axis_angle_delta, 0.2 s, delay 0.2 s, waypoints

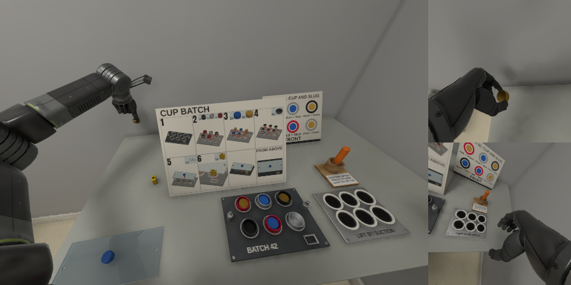R 371 -381 222, 0 0 -100, 100 0 0, 60, tips 15 9 124, 21 85 126, 4 85 125, -12 85 122, -27 83 111. L 587 547 144, 1 1 -100, -59 -81 -1, 15, tips 15 -24 124, 15 -64 125, 7 -44 64, -10 -41 57, -22 -41 52. Base. Camera 154 27 464, 72 25 -65, 29 -96 -4

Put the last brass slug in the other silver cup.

right position: 0.0 0.0 0.0; rotation: 0.00 0.92 -0.39 0.2; gripper: 6.0; thumb: 0.0 0.0 0.0; index: 0.0 0.0 0.0; middle: 0.0 0.0 0.0; ring: 0.0 0.0 0.0; little: -0.1 0.3 -0.2
left position: 0.0 -0.1 10.7; rotation: 0.00 0.01 -1.00 4.9; gripper: 0.1; thumb: 0.1 -1.1 -0.2; index: 0.2 1.1 -0.3; middle: 0.0 0.0 -0.1; ring: 0.0 -0.1 -0.1; little: 0.0 0.0 0.0
base: 0.0 0.1 0.0
